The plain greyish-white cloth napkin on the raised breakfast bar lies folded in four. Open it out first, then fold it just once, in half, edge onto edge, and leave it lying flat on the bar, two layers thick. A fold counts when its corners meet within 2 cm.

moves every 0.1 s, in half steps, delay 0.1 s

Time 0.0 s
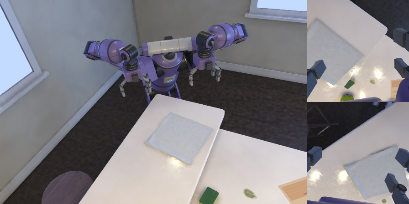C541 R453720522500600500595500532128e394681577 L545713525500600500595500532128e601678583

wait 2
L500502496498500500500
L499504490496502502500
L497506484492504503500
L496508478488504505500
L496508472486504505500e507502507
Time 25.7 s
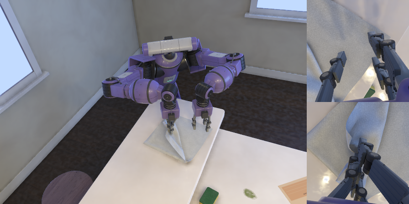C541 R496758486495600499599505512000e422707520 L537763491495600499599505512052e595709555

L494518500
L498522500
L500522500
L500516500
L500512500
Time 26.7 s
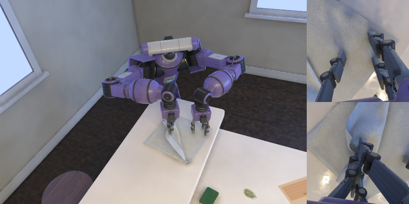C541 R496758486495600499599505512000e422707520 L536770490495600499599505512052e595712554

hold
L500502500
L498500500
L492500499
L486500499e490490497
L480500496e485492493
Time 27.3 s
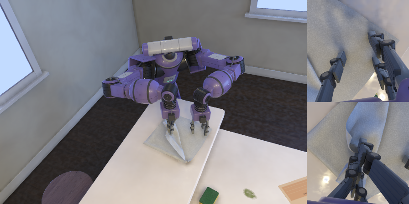C541 R496758486495600499599505512000e422707520 L534770490495600499599505512052e594711553

L476500496
L474500496
L474500496
L478500498
L486500499
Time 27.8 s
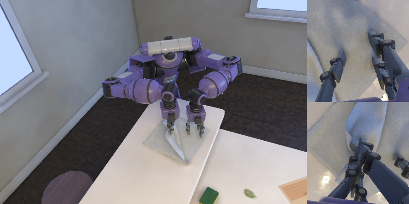C541 R496758486495600499599505512000e422708520 L529770490495600500599505512052e590711551

L492500499
hold
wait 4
L498500500
L494500500
L488500497
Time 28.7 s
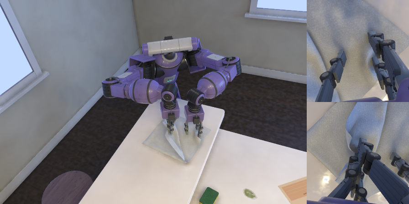C541 R496758486495600499599505512000e422708520 L527770489495600499599505512052e589711550

L486500497
L484500499
L484500499
L488500499
hold
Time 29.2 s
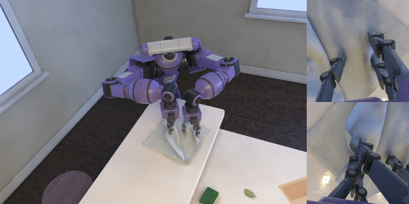C541 R496758486495600499599505512000e422708520 L523770489495600499599505512052e586711549

hold
hold
hold
L498500500498500500500
L492500497
L488500497
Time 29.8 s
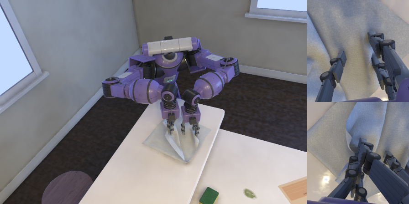C541 R496758486495600499599505512000e422708520 L522770489495600499599505512052e586711549

L484500499
L486500499
L490500499
hold
hold
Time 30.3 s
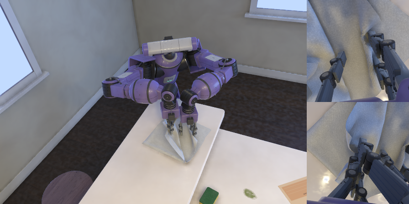C541 R496758486495600499599505512000e422708520 L519770489495600499599505512052e583711548

hold
L504500500500500500476
L508500501
L508500501
hold
L502502500
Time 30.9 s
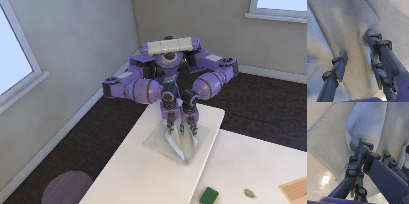C541 R496758486495600499599505512000e422708520 L520770489495600498599505512038e584711548

hold
L500500500
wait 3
L498502500500500500486
hold
L496502500
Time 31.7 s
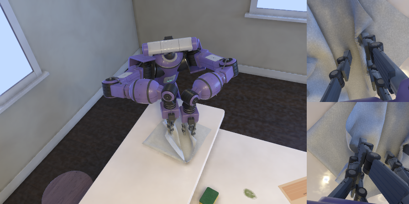C541 R496758486495600499599505512000e422708520 L520770489495600499599505512028e584711548

L494502500
hold
hold
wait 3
L498500500500500500486
L498502500
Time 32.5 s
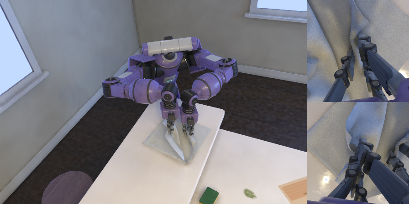C541 R496758486495600499599505512000e422708520 L519771489495600499599505512014e583711548

hold
hold
hold
hold
hold
